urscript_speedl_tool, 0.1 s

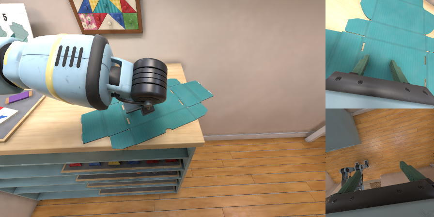R 472 159 145, 0 100 0, 100 0 5, 110. L -79 313 317, -25 82 52, 90 0 44, 60. Base. Head -3 46. Camera 1182, 0 72 70, 100 0 0

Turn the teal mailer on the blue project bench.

speedl(in_tool([0.000, 0.000, 0.000, 0.00, 0.00, 0.00]), a=5) # right
rq_move(0) # right
speedl(in_tool([-0.015, 0.012, -0.010, -0.12, 0.00, 0.23]), a=5) # left
rq_move(117) # left
set_base([0.000, 0.000, 0.00])
set_head([0.00, 0.00])
